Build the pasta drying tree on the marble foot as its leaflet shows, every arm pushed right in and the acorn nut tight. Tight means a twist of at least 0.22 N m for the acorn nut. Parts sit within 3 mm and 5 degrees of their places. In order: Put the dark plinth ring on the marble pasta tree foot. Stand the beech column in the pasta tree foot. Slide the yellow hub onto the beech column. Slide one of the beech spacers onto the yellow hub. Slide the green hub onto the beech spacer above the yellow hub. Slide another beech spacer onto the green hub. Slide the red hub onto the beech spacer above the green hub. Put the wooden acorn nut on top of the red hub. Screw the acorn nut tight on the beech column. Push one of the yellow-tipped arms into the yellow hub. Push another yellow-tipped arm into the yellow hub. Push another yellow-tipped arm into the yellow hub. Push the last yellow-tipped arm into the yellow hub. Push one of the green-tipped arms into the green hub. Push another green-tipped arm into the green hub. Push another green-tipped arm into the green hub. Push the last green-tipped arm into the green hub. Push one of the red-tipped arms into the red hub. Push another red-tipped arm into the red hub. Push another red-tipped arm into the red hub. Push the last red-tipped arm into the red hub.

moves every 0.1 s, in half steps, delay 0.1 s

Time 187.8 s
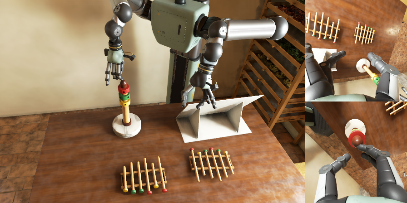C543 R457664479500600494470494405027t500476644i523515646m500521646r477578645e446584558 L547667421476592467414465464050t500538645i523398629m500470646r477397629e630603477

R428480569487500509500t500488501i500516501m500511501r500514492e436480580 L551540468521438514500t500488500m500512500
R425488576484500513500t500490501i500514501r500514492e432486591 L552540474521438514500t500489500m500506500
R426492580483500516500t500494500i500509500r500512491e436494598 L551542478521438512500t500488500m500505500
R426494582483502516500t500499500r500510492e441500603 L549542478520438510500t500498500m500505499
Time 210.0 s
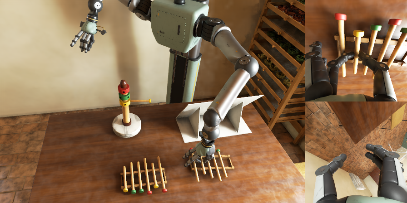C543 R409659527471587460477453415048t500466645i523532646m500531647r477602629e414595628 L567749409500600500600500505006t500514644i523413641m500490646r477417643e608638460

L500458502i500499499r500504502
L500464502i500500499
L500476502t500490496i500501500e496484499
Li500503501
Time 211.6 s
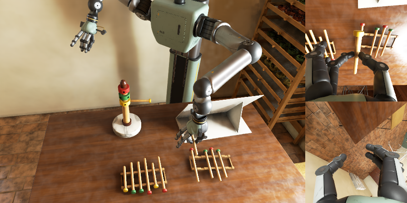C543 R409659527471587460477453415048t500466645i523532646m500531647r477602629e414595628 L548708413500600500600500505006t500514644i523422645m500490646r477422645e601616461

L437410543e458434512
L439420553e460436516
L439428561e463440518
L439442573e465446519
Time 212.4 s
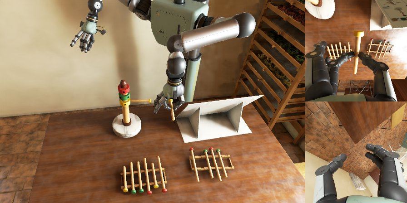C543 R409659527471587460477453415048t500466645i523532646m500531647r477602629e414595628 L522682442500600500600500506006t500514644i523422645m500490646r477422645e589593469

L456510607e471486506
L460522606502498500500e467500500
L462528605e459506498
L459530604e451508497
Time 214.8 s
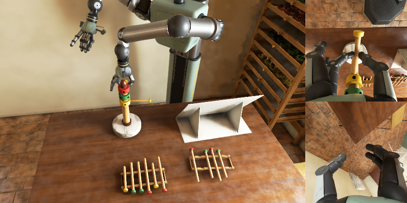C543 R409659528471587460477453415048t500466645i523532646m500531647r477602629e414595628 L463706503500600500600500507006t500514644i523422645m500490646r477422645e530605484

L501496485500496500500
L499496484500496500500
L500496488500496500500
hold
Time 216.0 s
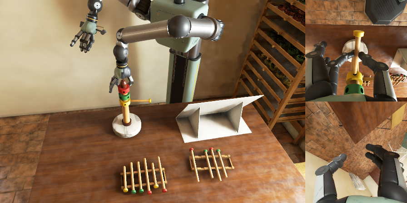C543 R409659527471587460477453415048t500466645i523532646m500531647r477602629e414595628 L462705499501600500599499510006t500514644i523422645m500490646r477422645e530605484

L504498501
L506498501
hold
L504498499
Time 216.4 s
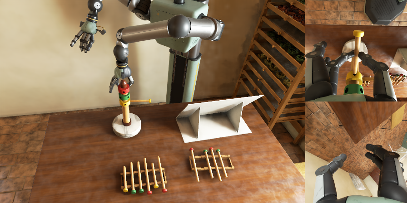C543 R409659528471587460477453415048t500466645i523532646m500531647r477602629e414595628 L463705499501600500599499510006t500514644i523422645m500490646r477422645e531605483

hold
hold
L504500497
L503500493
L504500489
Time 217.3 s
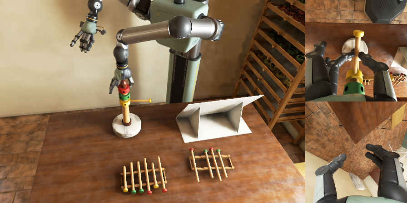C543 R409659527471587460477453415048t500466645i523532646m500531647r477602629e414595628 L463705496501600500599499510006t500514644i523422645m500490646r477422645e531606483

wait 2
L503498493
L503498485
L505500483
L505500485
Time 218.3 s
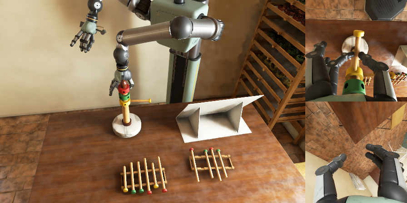C543 R409659528471587460477453415048t500466645i523532646m500531647r477602629e414595628 L463705493501600500599499510006t500514644i523422645m500490646r477422645e532606482

hold
Lt500495498m500507497
Lt500501500m500501500
Lm500499500
Lt500501500
Lt500501500m500499500
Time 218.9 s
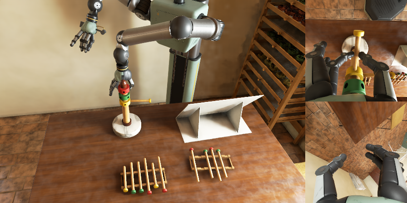C543 R409659528471587460477453415048t500466645i523532646m500531647r477602629e414595628 L463705493501600500599499510010t500515644i523422645m500488647r477422645e532606482

Lt500501500
Lt500504500m500497500
Lt500503500
Li500492496m500496500r500492496
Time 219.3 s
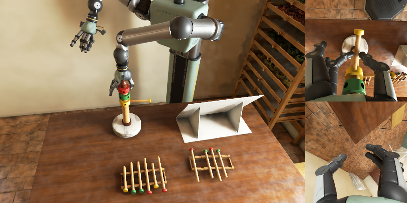C543 R409659527471587460477453415048t500466645i523532646m500531647r477602629e414595628 L463705493501600500599499510013t500517644i523422645m500486647r477422645e532606482

Li500485491r500486492
Li500484491r500486492
Li500485490r500487491
L502488502i500488492r500490493
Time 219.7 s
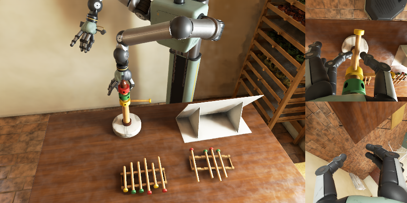C543 R409659527471587460477453415048t500466645i523532646m500531647r477602629e414595628 L463705493501600500599499510018t500519645i523408637m500483647r477410638e532606482

L502468502i500492494r500492494
L502452502i500495496e506470511
L504446501r500496497
L504442501r500497498
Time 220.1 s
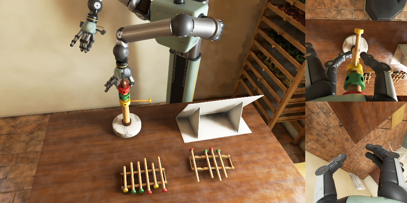C543 R409659527471587460477453415048t500466645i523532646m500531647r477602629e414595628 L463698493500600500599500510018t500519645i523398630m500483647r477401632e534600483

L502436500r500497498
L502438500
L504444499
L502460502
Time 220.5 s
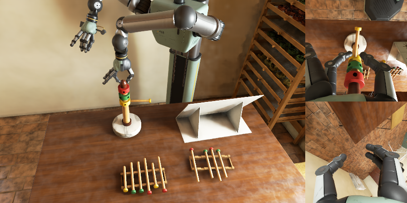C543 R409659528471587460477453415048t500466645i523532646m500531647r477602629e414595628 L463685493500600500599500510018t500519645i523398630m500483647r477397629e536594486

L502480502
hold
hold
L504500499
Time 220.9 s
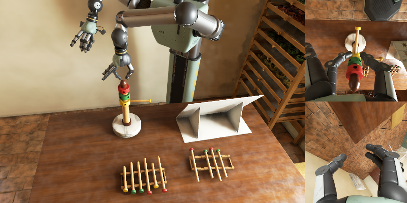C543 R409659527471587460477453415048t500466645i523532646m500531647r477602629e414595628 L463682493501600500599499510018t500519645i523398630m500483647r477397629e536593486

hold
hold
L504500499
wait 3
B503500498
B510500491
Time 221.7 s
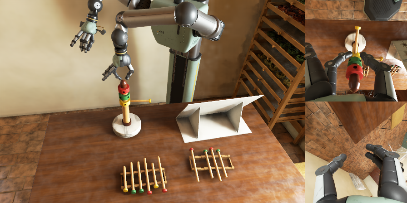C543 R409659528471587460477453415048t500466645i523532646m500531647r477602629e414595628 L463682492501600500599499510018t500519645i523398630m500483647r477397629e536593486

B521500482
B532501474
L497502494500500500500 B541501467
B546500462
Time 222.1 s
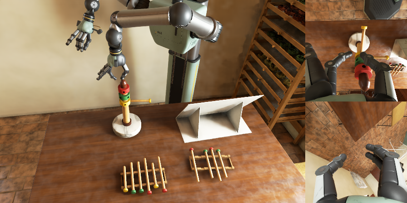C543 R399659528469587461472453416048t500466645i523532646m500531647r477602629e409595627 L451682490500600500600500504018t500519645i523398630m500483647r477397629e520593477

B549500458
B550500457
B547500460
B542500465
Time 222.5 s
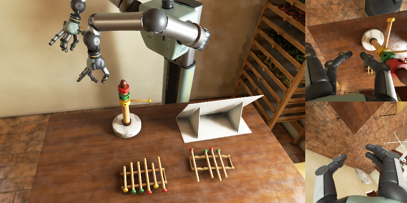C543 R379660529464587466462453420048t500466645i523532646m500531647r477602629e402595627 L426682485500600500600500492018t500519645i523398630m500483647r477397629e494593464

L506498501 B534500471
B525500478
B514500488
hold
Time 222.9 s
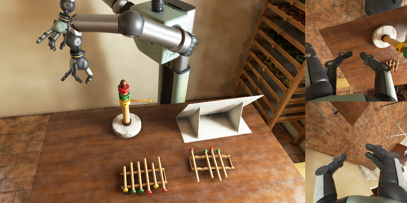C543 R366660532462587469456453424048t500466645i523532646m500531647r477602629e398595628 L410682484501600500599499484018t500519645i523398630m500483647r477397629e479593459

hold
hold
hold
hold
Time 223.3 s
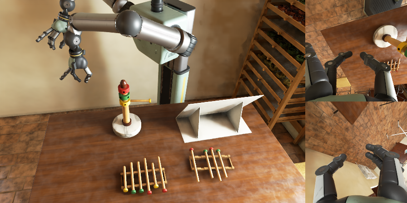C543 R367659533461587468456453424048t500466645i523532646m500531647r477602629e398595628 L411681485500600500599500484018t500519645i523398630m500483647r477397629e479593459

hold
hold
hold
L515506481500508500500e509496492
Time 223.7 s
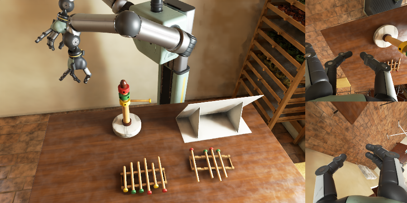C543 R366660532462587469456453424048t500466645i523532646m500531647r477602629e398595628 L410682484501600500599499484018t500519645i523398630m500483647r477397629e479593459

R504498499 L522516457500518500500e519496480
L529524431500528500500e530500464
L537528417500538500500e536504454
L547532409500548500500e543504451
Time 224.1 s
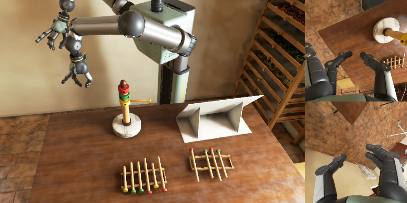C543 R367660532462587469456453424048t500466645i523532646m500531647r477602629e398595627 L414686473501600500595499468018t500519645i523398630m500483647r477397629e485592451

L553534408500552500500e546504452
L556536410500558500500e546502456
L556536412500562500500e546514452
L558538413500564500500e550530445
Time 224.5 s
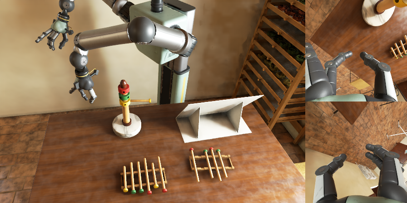C543 R367659532461587469456453424048t500466645i523532646m500531647r477602629e398595628 L425694454501600500574499433018t500519645i523398630m500483647r477397629e496593441

L562542412500566500500e552540443
L565540418500568500500e554546444
L567538424500568500500e555544450
L567538428500568500500e557544456
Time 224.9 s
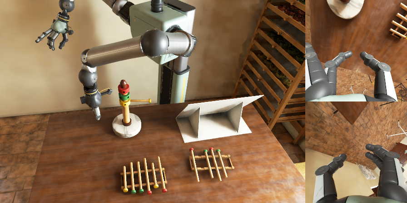C543 R367660532462587469456453424048t500466645i523532646m500531647r477602629e398595628 L438703435500600500533500406018t500519645i523398630m500483647r477397629e509602429

L566536430500568500500e554536465
L568536434500566500500e557536468
L574538439498566500500e561540470
L578540440498568500500e564540473
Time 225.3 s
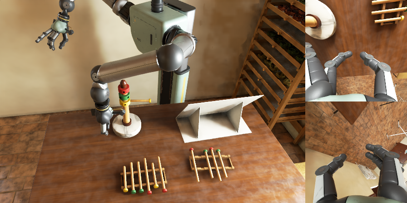C543 R367659532462587469456453424048t500466645i523532646m500531647r477602629e398595628 L453711420500600501484501401018t500519645i523398630m500483647r477397629e523610421

L580540441500568500500e563540477
L584542441500568500500e568536483
L585544443500568500500e567538487
L587542446498566500500e569542490
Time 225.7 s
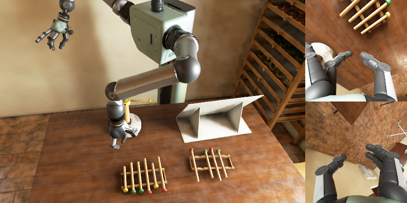C543 R367660532462587469456453424048t500466645i523532646m500531647r477602629e398595628 L470721407500600500438501422018t500519645i523398630m500483647r477397629e538619417

L590540450498562500500e572544494
L593540453500558500500e567540499
L593542457500556500500e566540503
L586540463498548500500e560534506
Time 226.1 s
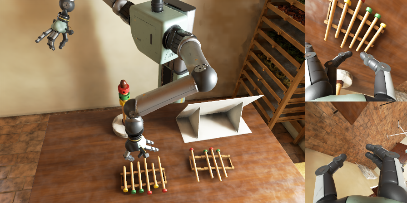C543 R367659532461587469456453424048t500466645i523532646m500531647r477602629e398595628 L489730396500600501410500457018t500519645i523398630m500483647r477397629e554627417

L581536468498540500500e557532509
L564526475500530500500e542526508
L546518483500520500500
L523508493500510500500
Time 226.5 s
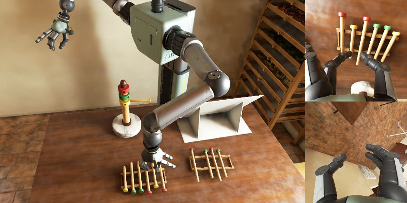C543 R367659532461587469456453424048t500466645i523532646m500531647r477602629e398595628 L505737389500600500401500483018t500519645i523398630m500483647r477397629e565633419

hold
hold
L500498502498500498500
hold
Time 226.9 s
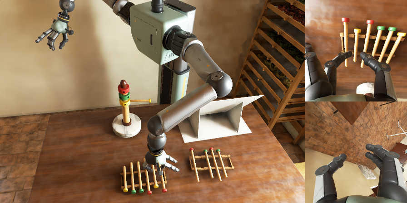C543 R367659532461587469456453424048t500466645i523532646m500531647r477602629e398595628 L507738388500600500401500486018t500519645i523398630m500483647r477397629e565633419

L500498502500500500500
hold
hold
hold
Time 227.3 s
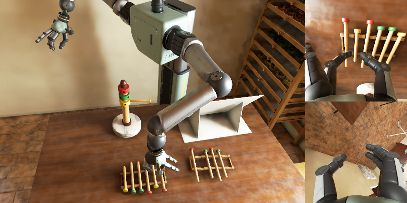C543 R367659532461587469456453424048t500466645i523532646m500531647r477602629e398595628 L507738388500600500401500486018t500519645i523398630m500483647r477397629e565633419

hold
L499496504
hold
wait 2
L501514504
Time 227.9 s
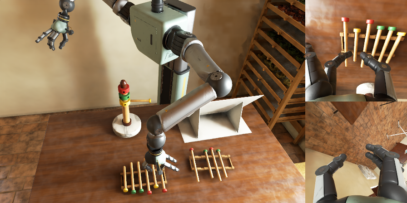C543 R367659532461587469456453424048t500466645i523532646m500531647r477602629e398595628 L506738389500600500401500486018t500519645i523398630m500483647r477397629e565633419

L501532504
Re497500496 L501538504e489522496
L501538504
L501536504
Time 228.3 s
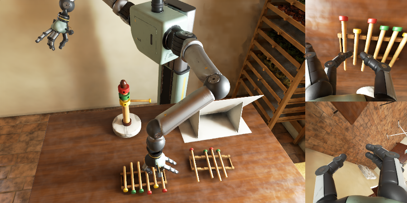C543 R367659532461587469456453424048t500466645i523532646m500531647r477602629e398595628 L506746389501600500401501486018t500519645i523398630m500483647r477397629e563636418

L500530502
L500526502
L503524504
L502514502
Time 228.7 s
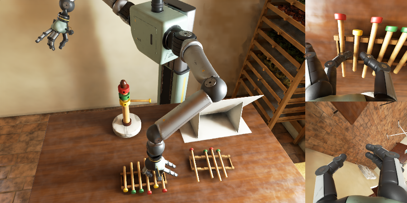C543 R367659532461587469456453424048t500466645i523532646m500531647r477602629e398595628 L506752389500600500401500486018t500519645i523398630m500483647r477397629e561639418

L502504502
hold
Lm500499500
Lt500499500m500502500
Lt500496500m500505500
hold
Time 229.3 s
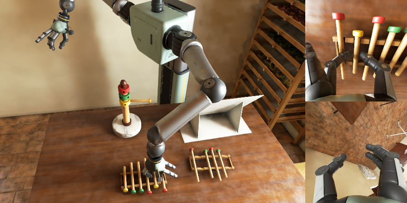C543 R367659532461587469456453424048t500466645i523532646m500531647r477602629e398595628 L506753389500600500401500486017t500519645i523398630m500484647r477397629e561639418

Lt500496500m500505500
Lt500496501m500505500
Lt500496501m500506500
Lt500498499m500505498
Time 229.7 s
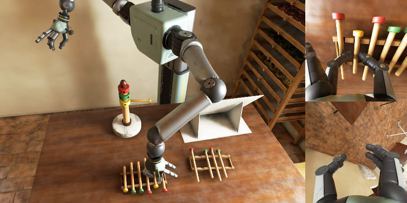C543 R367659532461587469456453424048t500466645i523532646m500531647r477602629e398595628 L506753389500600500401500486009t500515645i523398630m500488647r477397629e561639418

Lt500495497i500502502m500511495r500503503
Lt500491495i500506505m500516491r500506505
Lt500490495i500508506m500515492r500506505
Lt500489496i500507506m500516493r500506505
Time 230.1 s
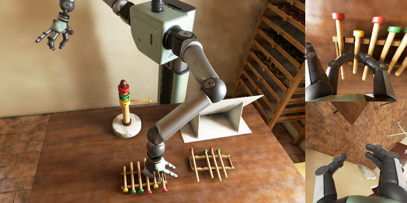C543 R367659532461587469456453424048t500466645i523532646m500531647r477602629e398595628 L506753389500600500401500486007t500514645i523401633m500490646r477401632e561639418

Lt500489496i500506505r500506505
Li500507504r500506505
Lr500506504
L500496502
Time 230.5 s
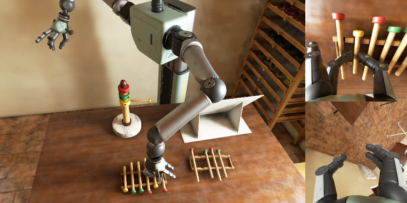C543 R367659532461587469456453424048t500466645i523532646m500531647r477602629e398595628 L506753389500600500401500486006t500514644i523410639m500489647r477408638e561639418

L500482502r500503502
L500466502r500505503
L500456502
L500454502
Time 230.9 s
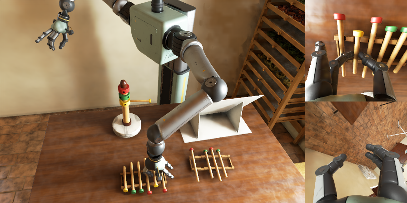C543 R367659532461587469456453424048t500466645i523532646m500531647r477602629e398595628 L506749389500600500401500486006t500514644i523416643m500489647r477413641e563637418

L500458502
L500464502r500502501
L500478502
hold
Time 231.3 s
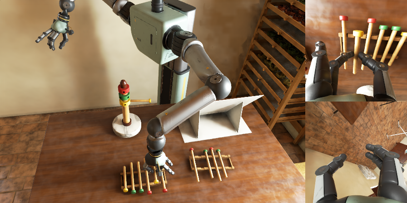C543 R367659532461587469456453424048t500466645i523532646m500531647r477602629e398595628 L506741389500600500401500486006t500513644i523417643m500489647r477416643e565635419

Lr500502501
hold
L499496506
L488486521
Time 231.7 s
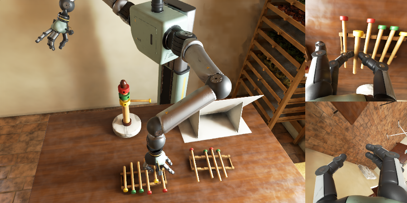C543 R367659532461587469456453424048t500466645i523532646m500531647r477602629e398595628 L506740389500600500401500486006t500513644i523417643m500489647r477418643e565635419

L475472540
L461460559
L449450573500502500500e478478494
L441444583500504500500e466472492
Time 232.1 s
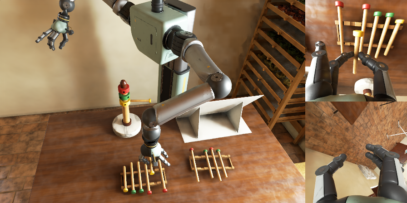C543 R367659532461587469456453424048t500466645i523532646m500531647r477602629e397595628 L498732401500600500401500487006t500513644i523417643m500489647r477418643e563633418

L441444585
L442444587500504500500
L440442587e440462494
L439444585502504500500e430440497
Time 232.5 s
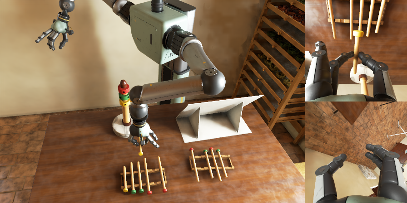C543 R367659532461587469456453424048t500466645i523532646m500531647r477602629e397595628 L485721419500600499401500489006t500513644i523417643m500489647r477418643e554626417

L439442583e425438502
L442444581502502500500e426440508
L448450576500502500500e429444512
L459462561500502500500e441460512
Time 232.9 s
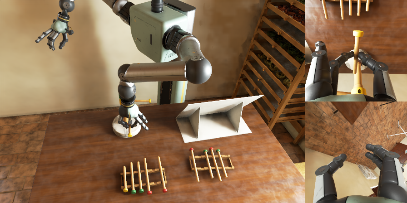C543 R367659532461587469456453424048t500466645i523532646m500531647r477602629e398595628 L472709436500600499400500491006t500513644i523417643m500489647r477418643e539613418

L472472544502502500500
L486484523
L497494507
hold
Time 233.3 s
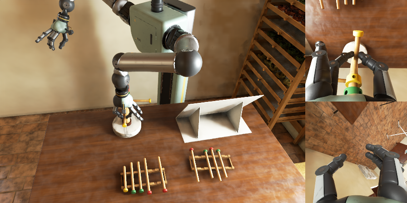C543 R367660532462587469456453424048t500466645i523532646m500531647r477602629e398595628 L468705442501600500400501492006t500513644i523417643m500489647r477418643e533610420

hold
hold
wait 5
L504498507
L505498513500498500500
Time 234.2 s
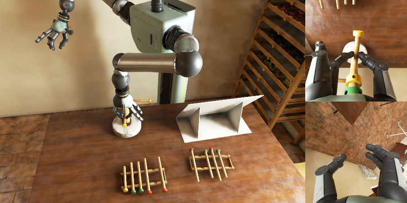C543 R367659532461587469456453424048t500466645i523532646m500531647r477602629e398595628 L468705442501600500400501492006t500513644i523417643m500489647r477418643e533610419

L503498516
L503498516
L502498510
hold
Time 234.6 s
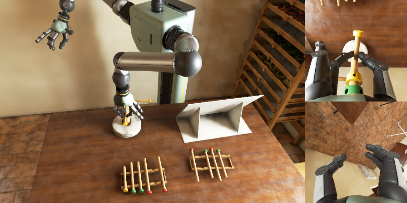C543 R367659532461587469456453424048t500466645i523532646m500531647r477602629e398595628 L469705445501600500400501491006t500513644i523417643m500489647r477418643e533610420

hold
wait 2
L502500508
L498500513
L499500515
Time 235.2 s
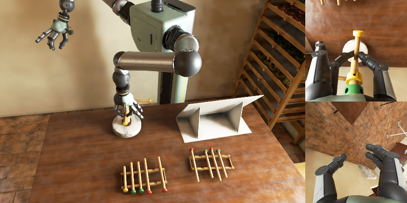C543 R367659532461587469456453424048t500466645i523532646m500531647r477602629e398595628 L468705446501600500400501491006t500513644i523417643m500489647r477418643e532610420

L501498514
L502498510
R502498502
L502498502500498500500
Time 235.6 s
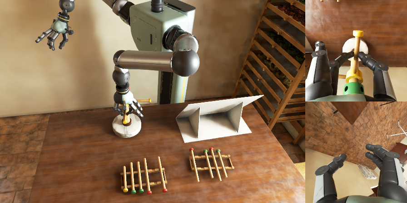C543 R367659532462587469456453424048t500466645i523532646m500531647r477602629e398595628 L468705448501600500400501491006t500513644i523417643m500489647r477418643e531610420

hold
hold
hold
L500500508
L499500516
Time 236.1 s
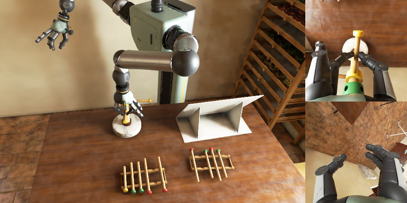C543 R367659532461587469456453424048t500466645i523532646m500531647r477602629e398595628 L468705448501600500400501490006t500513644i523417643m500489647r477418643e530610420

L500500518
L502498518
hold
hold
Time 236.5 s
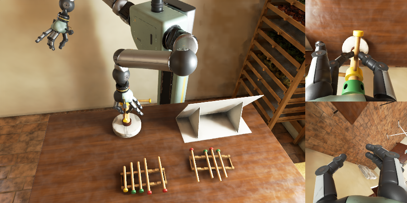C543 R367659532462587469456453424048t500466645i523532646m500531647r477602629e398595628 L468705452501600500400501490006t500513644i523417643m500489647r477418643e529609420

hold
L501498504
hold
hold
